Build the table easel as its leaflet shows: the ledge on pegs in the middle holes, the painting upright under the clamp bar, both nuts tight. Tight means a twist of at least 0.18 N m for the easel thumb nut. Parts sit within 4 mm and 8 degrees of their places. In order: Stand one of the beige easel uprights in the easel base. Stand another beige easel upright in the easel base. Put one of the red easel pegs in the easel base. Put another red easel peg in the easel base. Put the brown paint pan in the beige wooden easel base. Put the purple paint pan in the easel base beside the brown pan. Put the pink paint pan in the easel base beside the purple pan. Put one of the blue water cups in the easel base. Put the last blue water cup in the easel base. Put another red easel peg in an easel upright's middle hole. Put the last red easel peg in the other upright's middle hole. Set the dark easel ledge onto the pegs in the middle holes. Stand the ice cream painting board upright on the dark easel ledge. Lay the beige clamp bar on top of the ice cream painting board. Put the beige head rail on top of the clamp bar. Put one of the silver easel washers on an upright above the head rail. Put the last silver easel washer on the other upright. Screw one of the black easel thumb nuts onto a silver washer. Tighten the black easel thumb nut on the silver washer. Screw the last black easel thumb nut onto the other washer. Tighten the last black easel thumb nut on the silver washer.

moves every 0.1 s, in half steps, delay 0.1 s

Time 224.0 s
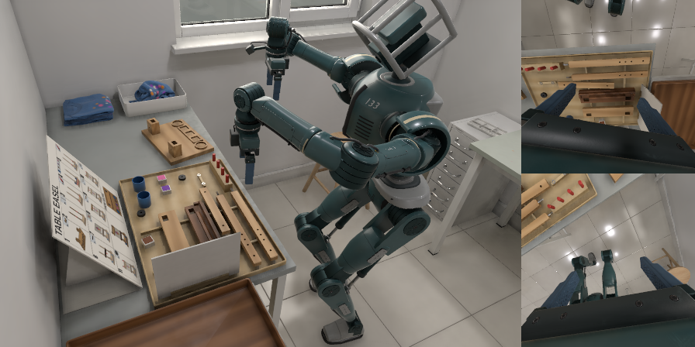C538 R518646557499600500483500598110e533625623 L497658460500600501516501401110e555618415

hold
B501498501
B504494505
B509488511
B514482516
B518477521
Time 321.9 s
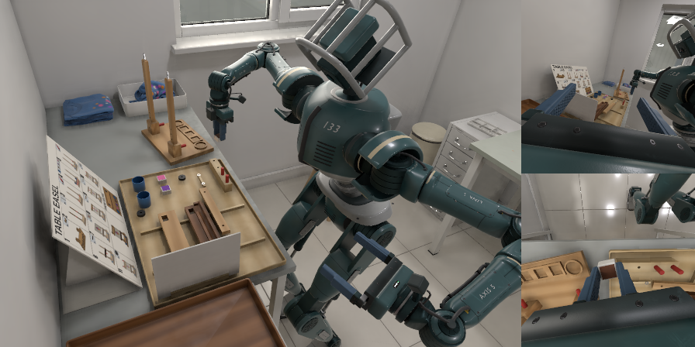C538 R469691557501600500562499421029e518633615 L548644376426487566567500574110e645637385

R448508580e518500504
R442508576
R440508574
R442512574
R440514572
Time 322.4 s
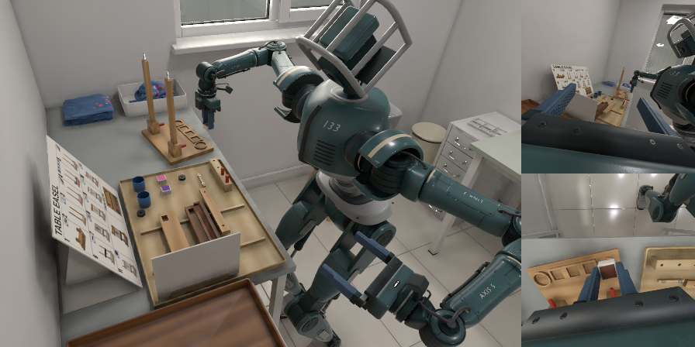C538 R457693575501600500562499421029e520633615 L548644376426487566567500574110e645636385

R438518568
R436524564
R434530558
R432536550
R440538540
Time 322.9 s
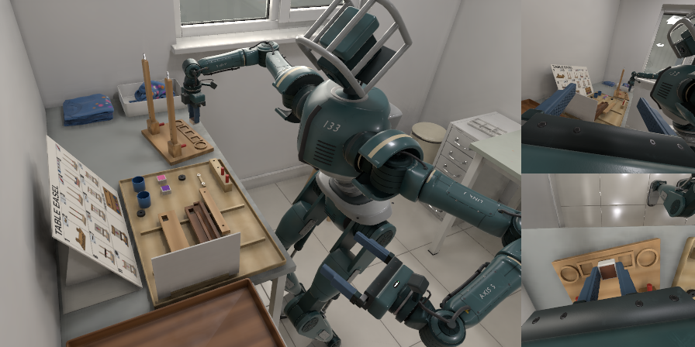C538 R440699593501600500562499421029e512634613 L548644376426487566567500574110e645636385

R452538532
R472536518
R488532506
R498520500
hold
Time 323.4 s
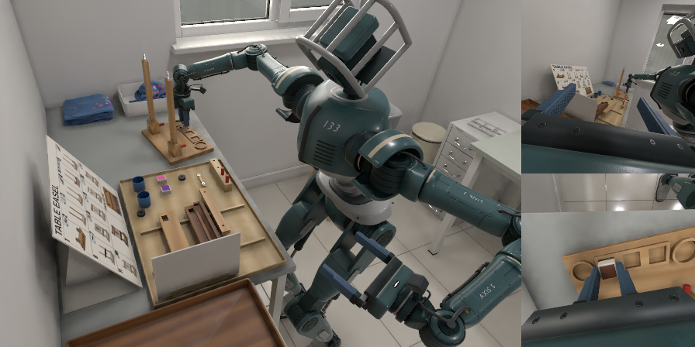C538 R430708600501600500562500421029e503636610 L548644376426487566567500574110e645636385

R500500498
hold
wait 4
R498502498
R496504496
R496506498
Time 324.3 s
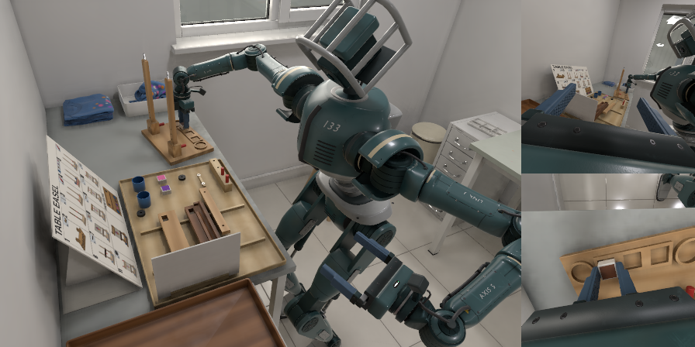C538 R429709599501600500562500421029e502636609 L548644376426487566567500574110e645636385

R498506500
R498506500
R500508500
R500500500
hold
hold
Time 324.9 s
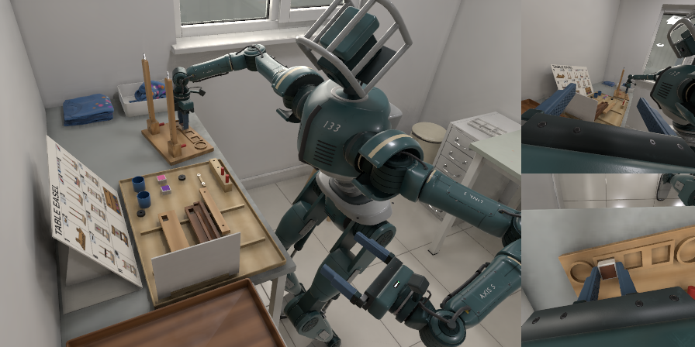C538 R429710599501600500562500421029e502636609 L548644376426487566567500574110e645636385

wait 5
R502500502
R502502502
R500504500
R500506500
R500500500
hold
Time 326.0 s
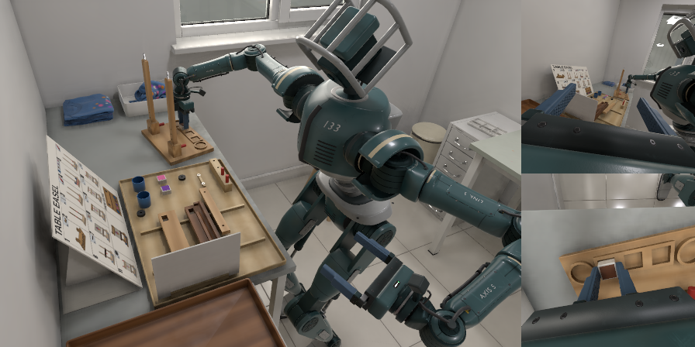C538 R429710600500600500562500421029e502636609 L548644376427487566567500574110e645636385

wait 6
R500502502
hold
R500504502
R500506502
R500508502
R500500500
hold
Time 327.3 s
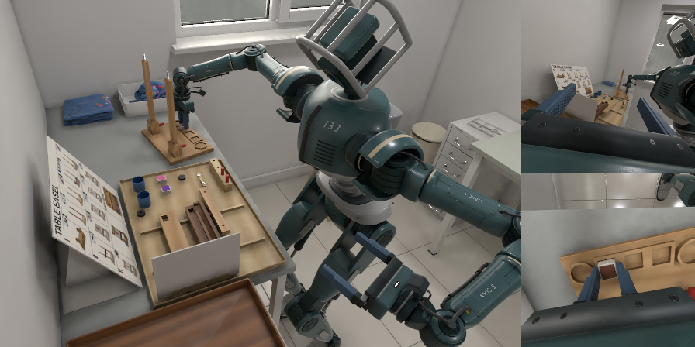C538 R429710600501600500562500421029e502636609 L548644376426487566567500574110e645636385

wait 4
R500500502
R502500502
R502502502
R500504500
R500504500
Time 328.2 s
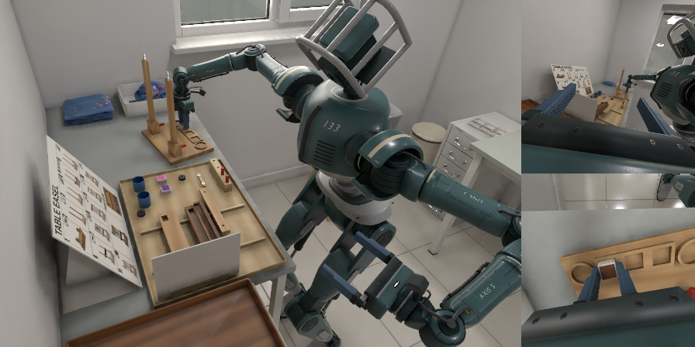C538 R430710600501600500562500421029e502636609 L548644376426487566567500574110e645636385

R500504500
R500504500
R500506500
hold
R500504500
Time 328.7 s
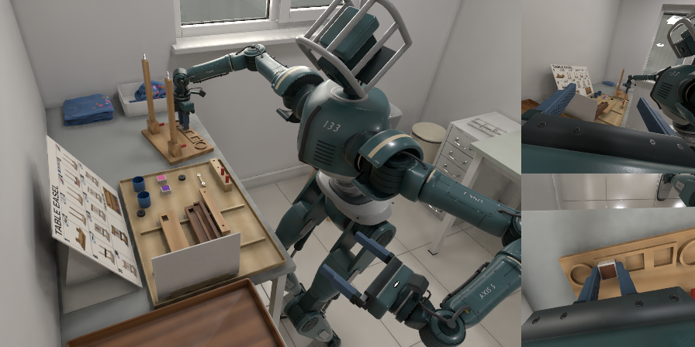C538 R429712600501600500562500421029e502636609 L548644376426487566567500574110e645636385

hold
hold
R500504500500500500515
R500504500500500500509
hold
hold
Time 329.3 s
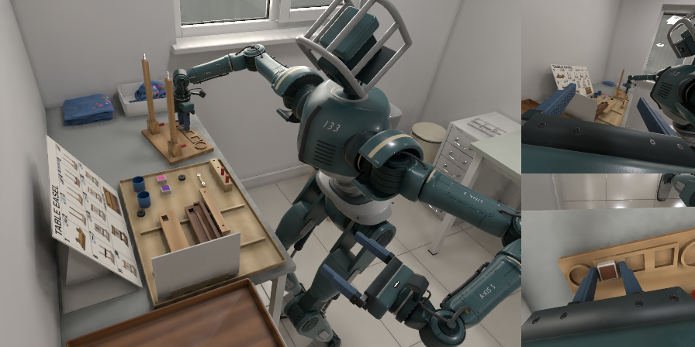C538 R430712600501600500562500421038e502636609 L548644376426487566567500574110e645636385

hold
hold
R498478502
R502456498
R522440482500492500500
R544438464500484500500
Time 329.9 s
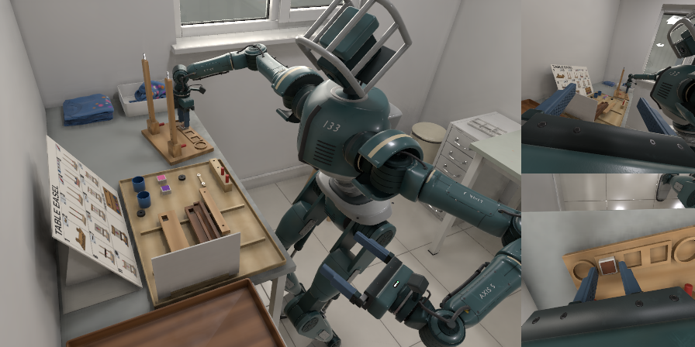C538 R431704599501600500563500422038e505635610 L548644376426487566567500574110e645636385

R562448454500476500500
R572464450500472498500
R574478448498470498500
R568486446498468498500e542496510
R560492444500466498500
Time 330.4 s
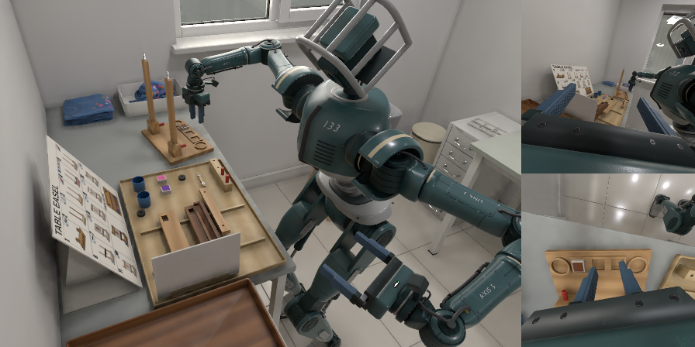C538 R448695586501600501580500440038e518631615 L548644376427487566567500574110e645636385

R550496442500464498500
R544498442498464500500
R540500442498466500500
R540500442500466498500
R538500442500466498500
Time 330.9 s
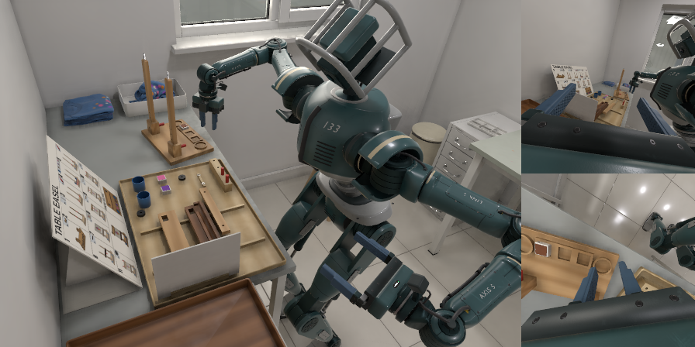C538 R460694570501600501595500469038e520631615 L548644376426487566567500574110e645637385

R538500444498466500500
R536498444498466500500
R532498438500466498500
R520498432500466498500
R496500424500468500500
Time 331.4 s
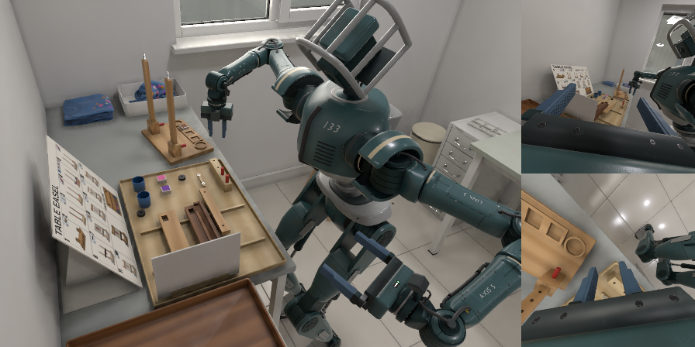C538 R468694556501600501600499497038e517631614 L548644376426487566567500574110e645637385

R470504420500472500500
R452506418500478500500
R444506422500482500500e402526447
R442506422498482500500
R440508422498482500500e416518438
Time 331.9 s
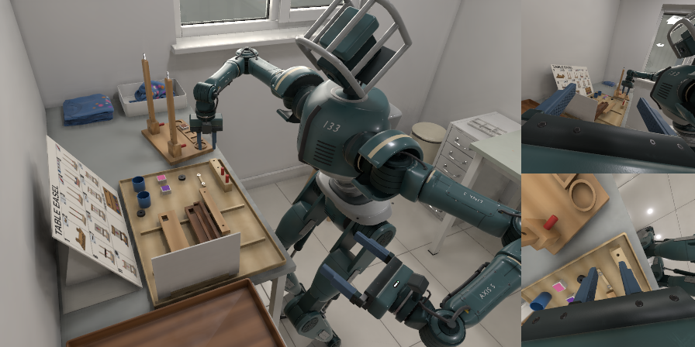C538 R457695533501600501598499521038e489639601 L548644376426487566567500574110e645636385

R440508422500482500500
R438504420500480502500
R442504420500480502500
R444506424500482500500
R444516428500484500500
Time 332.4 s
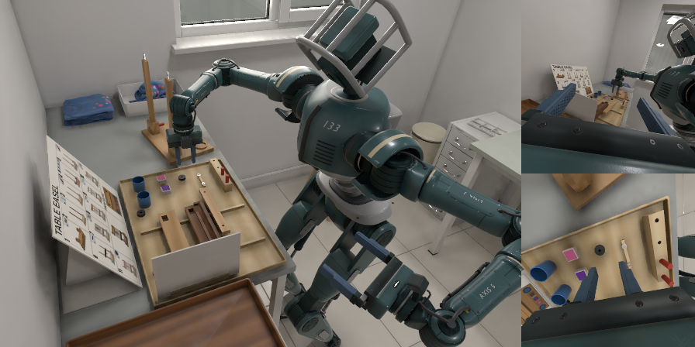C538 R443697514501600502593499536038e473643586 L548644376426487566567500574110e645636385

R444530436498488502500
R452542452498492502500
R460548470e482512460
R470544482500498500500
R478532490
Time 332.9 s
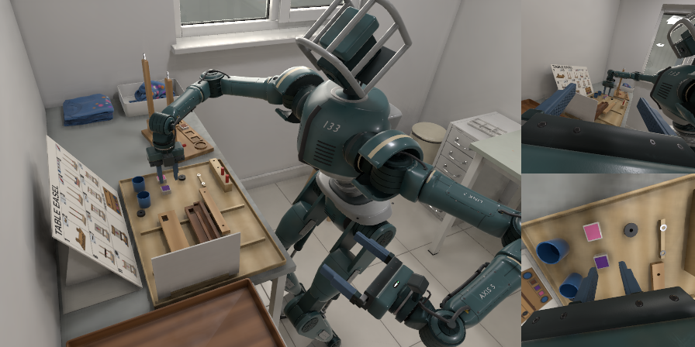C538 R430707500501600502590499543038e464647568 L548644376426487566567500574110e645637385

R488516496
hold
hold
hold
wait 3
R500506502
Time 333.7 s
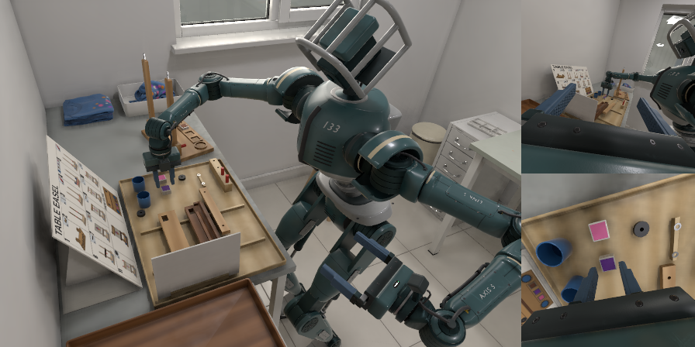C538 R429709500501600501590499543038e464648567 L548644376426487566567500574110e645637385

R500510502
R500516504
R498520502500498502500
R498520502
R500516500500500500500
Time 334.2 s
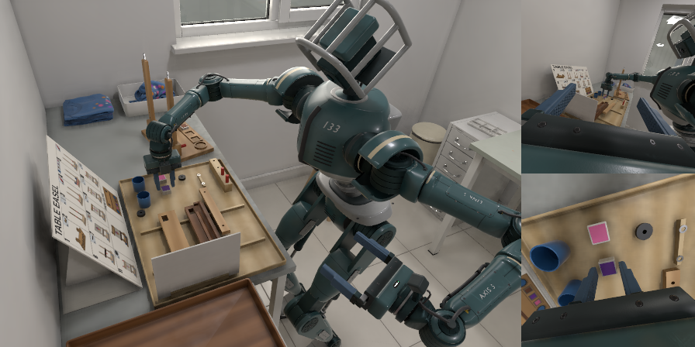C538 R429713500500600501590500544038e464650567 L548644376426487566567500574110e645637385

R502512500
R502508498
hold
R500502500
hold
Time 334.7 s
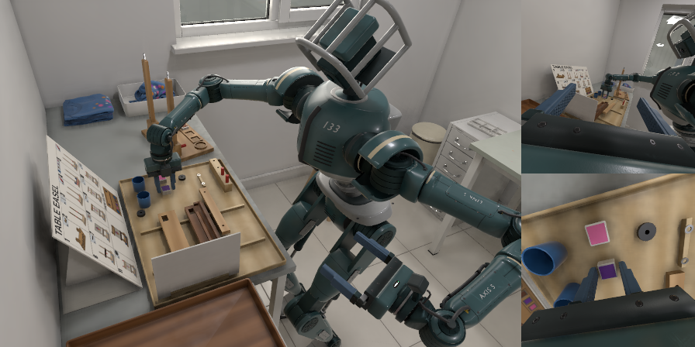C538 R429715500500600501590499544038e464650567 L548644376426487566567500574110e645637385

R500500500
R500498500500500500494
hold
R500500500500500500494
hold
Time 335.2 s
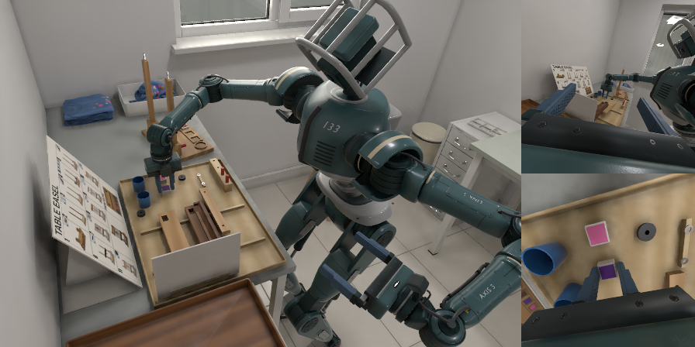C538 R429715500500600501590499544029e464650567 L548644376426487566567500574110e645637385

R500500500500500500494
hold
R500500500500500500494
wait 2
R500482500
R502462502
R512444510500498500500
R524442520500496500500
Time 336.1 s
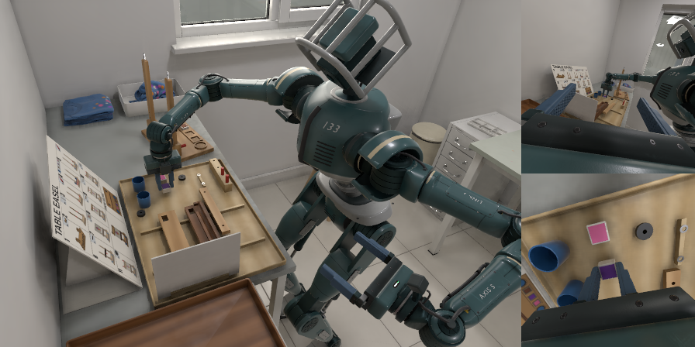C538 R429711500500600501590499544029e464649567 L548644376426487566567500574110e645637385

R540450532500494500500
R552466542500492498500
R560480548500490498500
R564486548500490500500
R566488548500490500500
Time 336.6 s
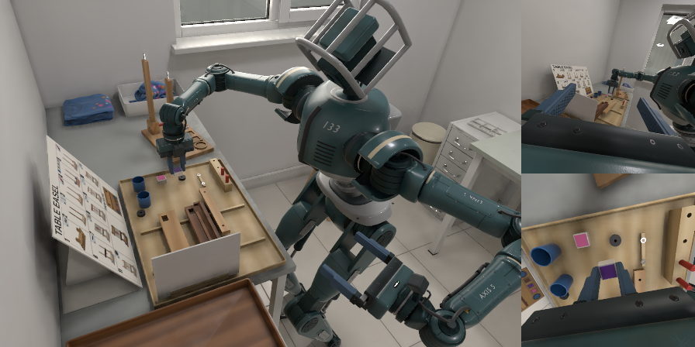C538 R440700509500600501587500549029e469644579 L548644376427487566567500574110e645637385

R566486548500490498500
R564486548500490498500
R562486550502490498500
R558488554502490500500
R554490558500492500500
